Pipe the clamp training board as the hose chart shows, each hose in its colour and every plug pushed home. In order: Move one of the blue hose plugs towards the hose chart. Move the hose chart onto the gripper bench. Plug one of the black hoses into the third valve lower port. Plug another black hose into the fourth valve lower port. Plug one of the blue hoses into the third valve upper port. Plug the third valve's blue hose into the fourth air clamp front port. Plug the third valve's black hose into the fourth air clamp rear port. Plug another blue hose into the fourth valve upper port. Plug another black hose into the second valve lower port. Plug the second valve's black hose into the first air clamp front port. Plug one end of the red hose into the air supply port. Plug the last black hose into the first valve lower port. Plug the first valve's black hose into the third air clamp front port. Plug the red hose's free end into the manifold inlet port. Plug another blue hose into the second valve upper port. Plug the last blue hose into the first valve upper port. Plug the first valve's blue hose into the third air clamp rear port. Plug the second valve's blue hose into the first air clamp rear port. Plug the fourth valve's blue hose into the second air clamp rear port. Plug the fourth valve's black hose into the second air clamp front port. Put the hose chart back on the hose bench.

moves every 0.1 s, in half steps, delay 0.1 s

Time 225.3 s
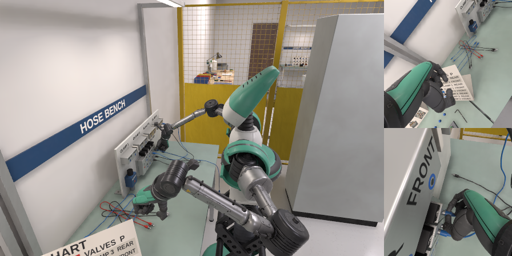C524 R434700592440575472523550584000t516536606i519556609m507545563r490543556l478542551e535620595 L469630373500600499579500439010t517471607i518435608m506456574r490460566l479461560e559626351

hold
hold
hold
hold
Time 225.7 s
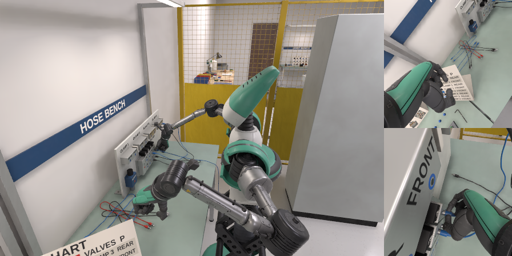C524 R434700592440575472523550584000t516536606i519556609m507545563r490543556l478542551e535620595 L469630373500600499579500439010t517471607i518435608m506456574r490460566l479461560e559626351

hold
hold
hold
hold
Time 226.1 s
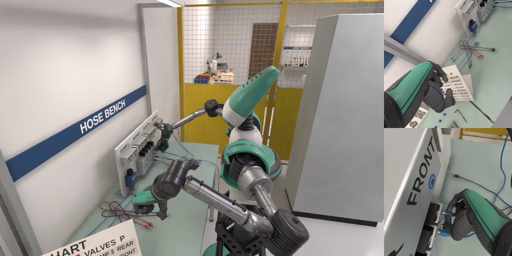C524 R434700592440575472523550584000t516536606i519556609m507545563r490543556l478542551e535620595 L469630373500600499579500439010t517471607i518435608m506456574r490460566l479461560e559626351

hold
hold
hold
hold
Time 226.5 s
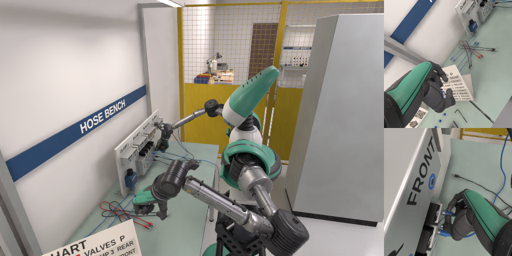C524 R434700592440575472523550584000t516536606i519556609m507545563r490543556l478542551e535620595 L469630373500600499579500439010t517471607i518435608m506456574r490460566l479461560e559626351

hold
hold
R502498500
Rt501518489
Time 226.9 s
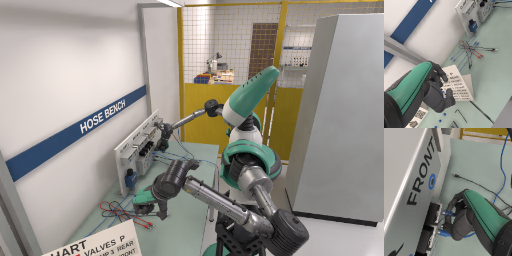C524 R434700592440575472523550584000t516536606i519556609m507545563r490543556l478542551e535620595 L469630373500600499579500439010t517471607i518435608m506456574r490460566l479461560e559626351

hold
hold
R500498500
hold
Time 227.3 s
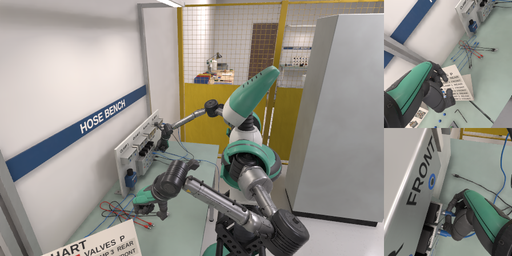C524 R434700592440575472523550584000t515536606i519556609m507545563r490543556l478542551e535620595 L469630373500600499579500439010t517471607i518435608m506456574r490460566l479461560e559626351

hold
hold
Rt501517490i503481486
Rt500509495i501490494
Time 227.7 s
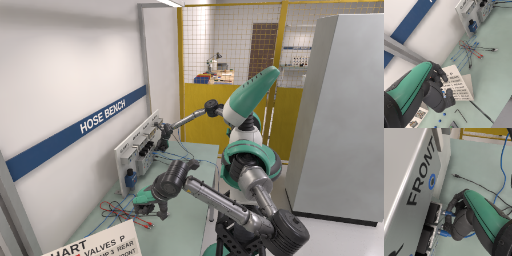C524 R434700592440575472523550584000t515536606i519556609m507545563r490543556l478542551e535620595 L469630373499600499579500439010t517471607i518435608m506456574r490460566l479461560e559626351

Rt500499500i500499500
Ri501501500
Rt501498500i501502500
Rt500498500i500502500
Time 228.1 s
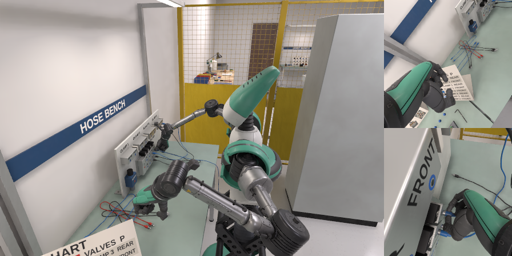C524 R434700592440575472523550584002t515534606i519558609m507545563r490543556l478542551e535620595 L470630373499600499579500439010t517471607i518435608m506456574r490460566l479461560e559626351

Rt500496500i500503500
Rt501494500i499508499m500499505r500499504l500500502
Rt502497500i499506498m500499506l501498505
R502500500i499503499m500500506r500497504l500499503
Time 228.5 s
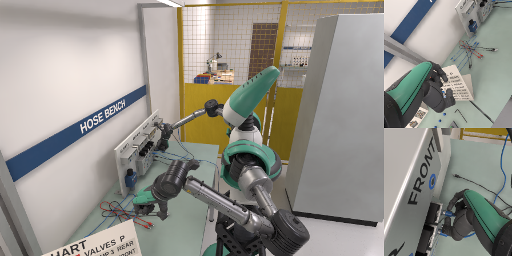C524 R433700592440575472523550584011t516529606i518565608m507544567r490542559l478541554e535620595 L470630373499600499579500439010t517471607i518435608m506456574r490460566l479461560e559626351

Rm499500506r500499505l501498505
R508496498500502500500m499500505r500499505
R519488494500506498500r500501503
R526484486497514497500m500500502r500500502l500500502
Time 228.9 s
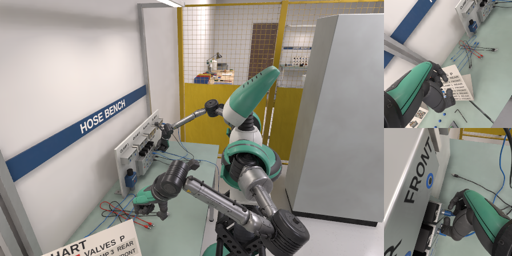C524 R435699591440575473525549583010t517529606i518565608m506544573r490540565l479539558e536620596 L469630373500600499579500439010t517471607i518435608m506456574r490460566l479461560e559626351

R524486477492526493500
R523488464490540492500
R523490452489550488500t501499501
R522490440489554488500t500493502i499506500
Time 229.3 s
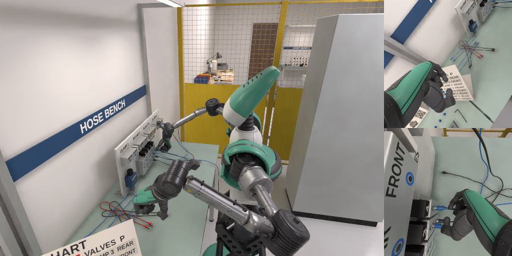C524 R440697585439577484547552571010t517529606i518565608m506544574r490540566l479539560e535618595 L470630373499600499579500439010t517471607i518435608m506456574r490460566l479461560e559626351

R520490430487554486500t499489501i498512500
R518494421487554486500t498485504i497516505
R516498413487556486500t497485511i498517514e449492460
R517502404487556486500t499486515i499511515
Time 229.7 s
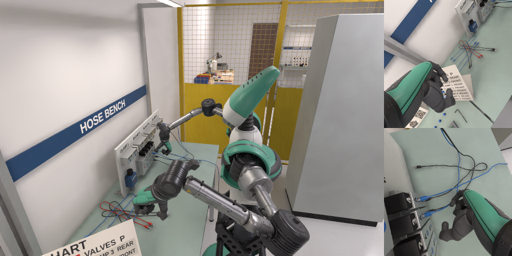C524 R444696570443582500574552542035t515513612i515583615m506544574r490540566l479539560e526617588 L470630373499600499579500439010t517471607i518435608m506456574r490460566l479461560e559626351

R517500398487556488500t502491512i500505510
R518502394487554486500i501503504
R514500391487554486500t501499502
R511502387487554486500t499499500i500501500
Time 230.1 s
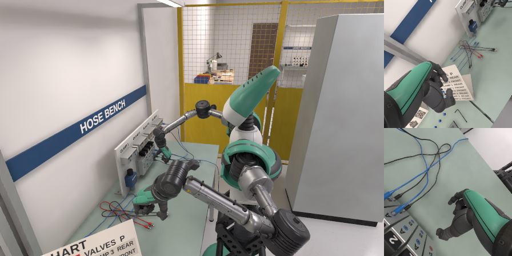C524 R448696550453587514588547506048t517504624i515591625m506544574r490540566l479539560e516618579 L470630373499600499579500439010t517471607i518435608m506456574r490460566l479461560e559625351

R512504385487556488500
R512508383487556488500t499499500
R512508381487554488500
R509508379487554488500
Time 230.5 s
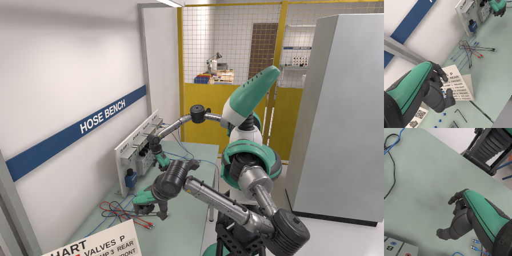C524 R451698526468592522587538467049t515503624i515590625m506544574r490540566l479539560e508622567 L470630373499600499579500439010t517471607i518435608m506456574r490460566l479461560e559625351

R506510382487554488500e474518444
R504512383485556489500e473518442
R502514383485556489500e478522443
R503514387488554490500e485526450
